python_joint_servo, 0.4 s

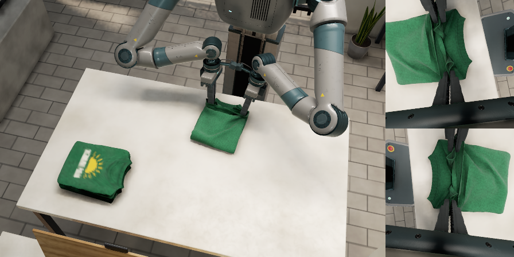R joints 39 28 -94 143 25 -105 15, 293 -65 45, 22 12 -97, 98 -3 22, 5. L joints 64 23 -123 144 27 -91 41, 288 78 39, 22 -12 -97, -98 -2 -22, 4. Torso joints 809. Base. Camera 1282 241 1405, -51 -20 -84, -37 93 0
right.servo_j([0.687, 0.493, -1.641, 2.499, 0.431, -1.824, 0.260])
right.gripper.move(0.005)
left.servo_j([1.110, 0.398, -2.146, 2.513, 0.468, -1.584, 0.707])
left.gripper.move(0.004)
torso.move(0.809)
base.move(0.000, 0.000, 0.000)

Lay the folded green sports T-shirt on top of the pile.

right.servo_j([0.677, 0.497, -1.651, 2.499, 0.415, -1.821, 0.261])
right.gripper.move(0.014)
left.servo_j([1.109, 0.399, -2.146, 2.513, 0.468, -1.584, 0.707])
left.gripper.move(0.014)
